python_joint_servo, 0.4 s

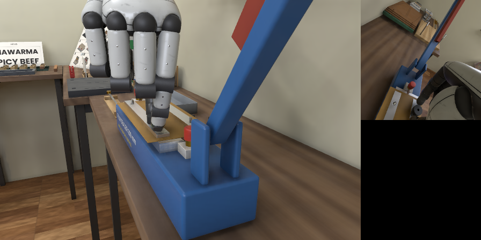R joints 4 2 94 -72 109 63, 517 -165 104, 0 0 -100, -18 -98 0, 13, tips 21 42 177, 22 90 178, 9 61 105, -14 57 94, -30 55 84. Torso joints 203. Base. Camera 411 -507 205, 37 88 -31, 92 -39 0
arm.servo_j([0.067, 0.030, 1.636, -1.252, 1.907, 1.107])
arm.gripper.move(0.013)
arm.move_thumb(0.021, 0.042, 0.177)
arm.move_index(0.022, 0.090, 0.178)
arm.move_middle(0.009, 0.061, 0.105)
arm.move_ring(-0.014, 0.057, 0.094)
arm.move_little(-0.030, 0.055, 0.084)
torso.move(0.203)
base.move(0.000, 0.000, 0.000)

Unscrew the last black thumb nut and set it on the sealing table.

arm.gripper.move(0.000)
arm.move_thumb(0.021, 0.050, 0.177)
arm.move_index(0.022, 0.080, 0.179)
arm.move_middle(0.008, 0.062, 0.105)
arm.move_ring(-0.014, 0.057, 0.093)
